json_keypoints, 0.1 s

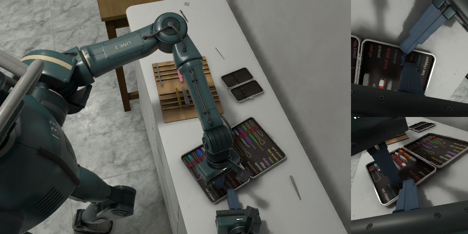R 536 100 818, -19 90 -39, 98 21 1, 0. L 498 125 817, 14 -15 -98, -75 -66 0, 0. Base. Camera 422 -244 1747, -8 52 -85, 99 16 1
{"right": {"points": [558.5, -8.2, 864.7, 526.1, 97.8, 817.6, 545.6, 101.9, 817.8]}, "left": {"points": [481.0, 144.0, 934.0, 490.5, 118.8, 816.6, 505.5, 132.0, 816.7]}, "base": [0.0, 0.0, 0.000]}

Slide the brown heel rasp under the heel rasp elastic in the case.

{"right": {"points": [558.2, -8.2, 860.6, 525.5, 97.0, 812.0, 545.3, 101.2, 812.1]}, "left": {"points": [487.0, 138.3, 931.2, 495.6, 113.8, 813.7, 510.9, 127.2, 813.7]}, "base": [-0.1, 0.0, 0.000]}
